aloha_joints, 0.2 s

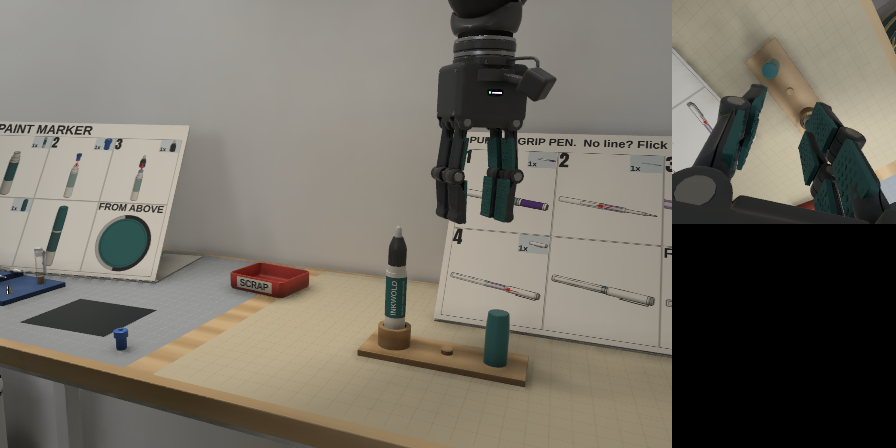R joints 154 -11 6 97 9 -56 117, 742 -74 189, 0 0 -100, -93 38 0, 43. Torso joints 405. Camera 272 -453 269, 59 79 -18, 81 -59 2
[2.693, -0.197, 0.101, 1.693, 0.155, -0.980, 2.050, 0.38, 0.405]

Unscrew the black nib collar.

[2.718, -0.190, 0.173, 1.717, 0.117, -0.973, 2.260, 0.38, 0.404]
